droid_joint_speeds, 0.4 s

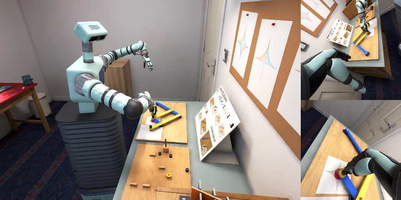R joints 71 54 -84 120 56 -53 62, 418 -60 66, 0 0 -100, 64 77 0, 0, tips 11 43 102, 18 39 103, 3 39 103. L joints 20 85 5 106 139 -93 -9, 420 370 273, 0 0 -100, -50 87 0, 81, tips 13 10 103, 18 -89 104, 3 -90 105. Torso joints 247. Base. Camera 348 -1105 734, 5 88 -46, 100 -8 -5

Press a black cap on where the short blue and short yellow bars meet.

[0.08, 0.04, -0.03, 0.07, 0.04, -0.02, 0.05, 0.77, -0.010, -0.119, 0.051, 0.007, 0.085, 0.030, -0.004, 0.066, 0.019, -0.03, 0.01, 0.04, 0.01, 0.01, 0.00, 0.00, 0.00, 0.000, 0.000, 0.000, 0.000, 0.000, 0.000, 0.000, 0.000, 0.000, -0.002, 0.000, 0.000, 0.000]
